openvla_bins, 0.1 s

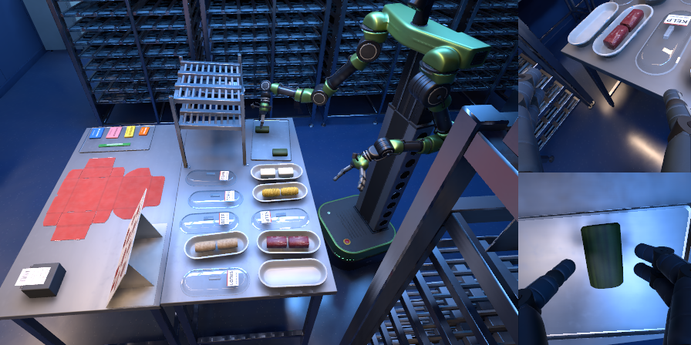R 15 -330 2089, -14 70 70, 1 -70 71, 64, tips 0 -41 145, 12 40 147, -12 40 147. L 424 49 1515, -55 83 -13, -58 -26 77, 126, tips 0 75 145, 12 -74 147, -12 -74 147. Base. Camera 1289, 0 -72 -69

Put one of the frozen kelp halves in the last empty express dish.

129 135 133 128 127 127 129 128 128 128 128 128 128 128 128 128 128 128 128 128 128 128 255 128 128 128 128 128 128 128 128 128 128 128 128
